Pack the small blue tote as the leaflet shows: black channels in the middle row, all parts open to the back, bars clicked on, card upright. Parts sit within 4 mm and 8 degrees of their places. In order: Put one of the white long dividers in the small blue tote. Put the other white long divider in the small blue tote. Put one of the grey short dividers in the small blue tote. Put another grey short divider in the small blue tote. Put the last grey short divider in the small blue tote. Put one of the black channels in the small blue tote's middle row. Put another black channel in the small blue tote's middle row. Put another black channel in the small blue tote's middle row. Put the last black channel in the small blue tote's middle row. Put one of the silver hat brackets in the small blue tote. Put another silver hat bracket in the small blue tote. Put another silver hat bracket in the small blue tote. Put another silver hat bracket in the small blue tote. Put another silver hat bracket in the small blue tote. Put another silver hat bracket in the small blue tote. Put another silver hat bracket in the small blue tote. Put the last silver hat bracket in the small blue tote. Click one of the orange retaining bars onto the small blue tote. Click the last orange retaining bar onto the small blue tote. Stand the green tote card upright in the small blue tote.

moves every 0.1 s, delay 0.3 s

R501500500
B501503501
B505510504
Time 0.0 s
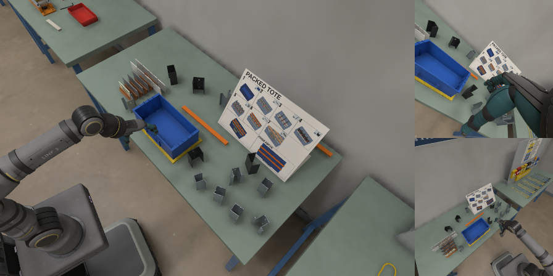C558 R442680364501600500586500551081t513490603i518589604m503589605e362647299

B511520508
B516530512
B521540516
B524548519
B527555522
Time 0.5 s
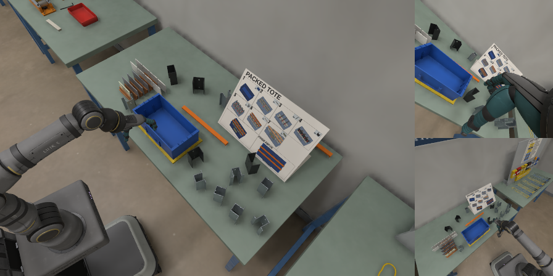C558 R441679369501600500585499552081t513490603i518589604m503589605e362647303

B530559524
B531562525
B532563525
B531562525
B530559524
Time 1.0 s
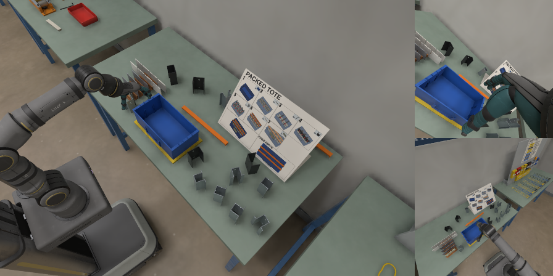C558 R433680403501600500581500558081t513490603i518589604m503589605e359647332

B527554521
B524548519
B520540516
B516530512
B511520508
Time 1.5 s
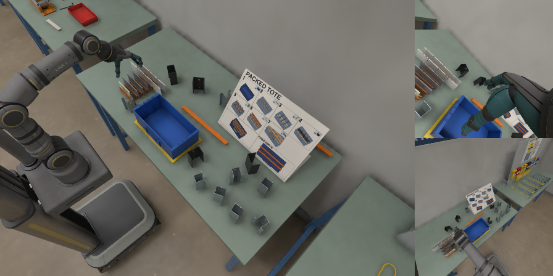C558 R419680448501600500576500565081t513490603i518589604m503589605e352647367

B505510504
hold
hold
hold
hold
